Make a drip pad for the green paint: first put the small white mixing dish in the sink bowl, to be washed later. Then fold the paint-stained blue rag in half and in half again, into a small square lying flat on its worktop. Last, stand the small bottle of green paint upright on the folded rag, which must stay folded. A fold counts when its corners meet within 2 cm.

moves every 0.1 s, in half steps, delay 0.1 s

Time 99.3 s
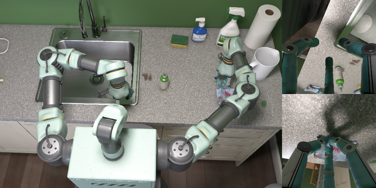C561 R601804431499596473595493471000t500491649i505503649m492504649e599737377 L474773393500600500419500558046t500531647i527485646m473485646e407722412

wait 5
R498494495
hold
hold
hold
hold
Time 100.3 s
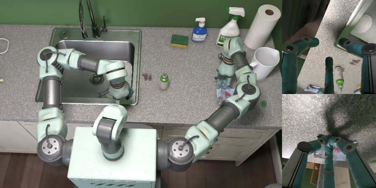C561 R601803431499596473595493471000t500491649i505503649m492504649e599736376 L474773393500600500419500558046t500531647i527485646m473485646e407722412

R489492500502494501500
R480488501503488503500
R474492500505482504500
R474502500504480506500
R481512499504480506500
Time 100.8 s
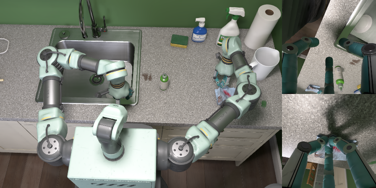C561 R598802431499597474597495477000t500491649i505503649m492504649e600736376 L474773393500600500419500558046t500531647i527485646m473485646e407722412

R487516499504484506500
R492512499
R494506498502494501500
R497500497
